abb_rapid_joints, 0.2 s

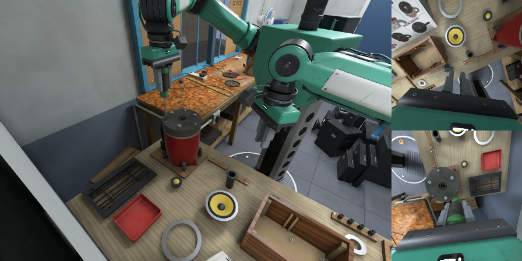R joints 119 8 -114 67 124 -85 117, 669 -9 365, 0 -1 -100, 91 42 0, 29. L joints 99 59 -84 116 -80 100 -134, 502 284 297, 0 0 -100, -22 -98 0, 15. Torso joints 605. Base. Camera 837 516 602, -39 -69 -61, -88 46 4
T_ROB_R: MoveAbsJ [119.5,8.2,-114.0,67.4,123.8,-85.4,116.9], vmax, fine, tool0;
T_ROB_R: g_MoveTo 29.0;
T_ROB_L: MoveAbsJ [98.8,58.9,-84.3,116.3,-80.1,99.7,-134.3], vmax, fine, tool0;
T_ROB_L: g_MoveTo 15.4;
Set_torso [604.8];
Set_base [0.0,0.0,0.0];

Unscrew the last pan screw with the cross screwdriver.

T_ROB_R: MoveAbsJ [117.3,9.4,-110.9,68.2,120.9,-86.4,92.2], vmax, fine, tool0;
T_ROB_R: g_MoveTo 0.0;
T_ROB_L: MoveAbsJ [98.7,59.0,-84.3,116.3,-80.2,99.6,-134.3], vmax, fine, tool0;
Set_torso [606.4];
Set_base [0.1,-0.1,0.0];
